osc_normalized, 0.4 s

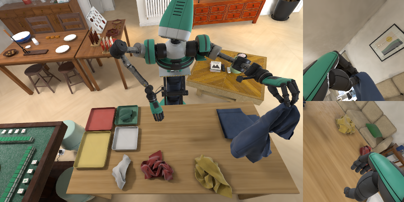R 488 -151 183, 0 0 -100, 91 42 0, 48, tips 15 15 124, 21 78 126, 4 79 125, -12 79 121, -28 80 110. L 700 395 571, 85 26 -46, -44 -13 -89, 0, tips 14 -38 125, 21 -52 126, 3 -51 126, -13 -47 122, -27 -49 110. Base. Camera 1068 -118 1108, -61 -8 -79, -1 100 -9

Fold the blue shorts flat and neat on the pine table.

[0.000, 0.000, 0.000, 0.000, 0.000, 0.000, 0.00, 0.000, 0.000, 0.000, 0.000, 0.000, 0.000, 0.000, 0.000, 0.000, 0.000, 0.000, 0.000, 0.000, 0.000, 0.000, -0.046, -0.107, 0.421, 0.045, -0.181, -0.052, 1.00, 0.000, 0.000, 0.000, 0.000, 0.000, 0.000, 0.000, 0.000, 0.000, 0.000, 0.000, 0.000, 0.000, 0.000, 0.000, 0.000, 0.000, 0.000]
